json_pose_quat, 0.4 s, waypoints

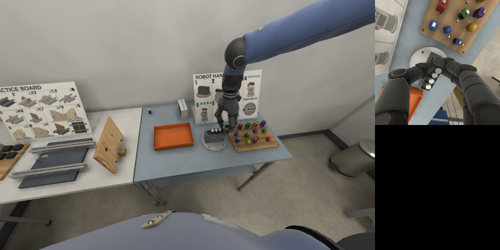R 582 -151 104, -13 -8 -99, -78 -60 15, 9, tips 0 -20 176, 15 0 174, -15 22 177. Base. Camera 134 3 612, 65 6 -75, 9 -100 0
{"arm": {"position": [0.582, -0.151, 0.104], "rotation": [0.065, 0.894, -0.440, -0.042], "gripper": 0.009, "thumb": [0.000, -0.020, 0.176], "index": [0.015, 0.000, 0.174], "middle": [-0.015, 0.022, 0.177]}, "base": [0.000, 0.000, 0.000]}

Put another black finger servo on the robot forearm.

{"arm": {"position": [0.582, -0.151, 0.096], "gripper": 0.000, "thumb": [0.000, -0.010, 0.172], "index": [0.015, 0.001, 0.174], "middle": [-0.015, 0.008, 0.173]}, "base": [0.000, 0.000, 0.001]}
